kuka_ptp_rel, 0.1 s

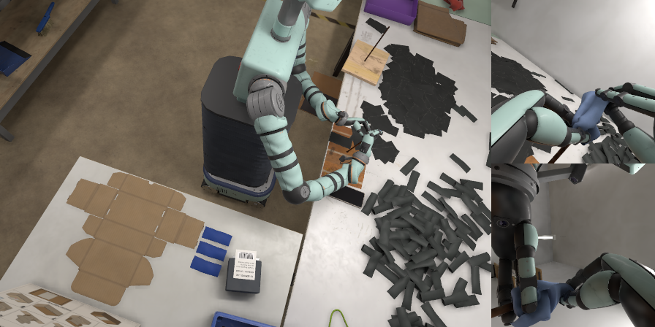R joints 43 47 -60 87 12 57 -12, 506 -56 982, 58 81 -12, -30 35 89, 0, tips 13 35 105, 19 44 106, 3 36 105. L joints 18 2 -47 103 -37 -65 160, 486 -52 927, 71 -67 -21, -69 -73 -1, 3, tips 16 -31 106, 18 -47 107, 3 -47 107. Torso joints 264. Base. Camera 89 -830 1992, -4 42 -91, 95 29 10

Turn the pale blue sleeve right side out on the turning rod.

R: PTP_REL {A1 0.02, A2 -0.02, A3 -0.01, A4 -0.06, A5 -0.01, A6 0.04, A7 0.02}
L: PTP_REL {A1 0.69, A2 1.78, A3 0.23, A4 1.09, A5 3.86, A6 1.42, A7 -2.53}
L: GRIP(0.0)
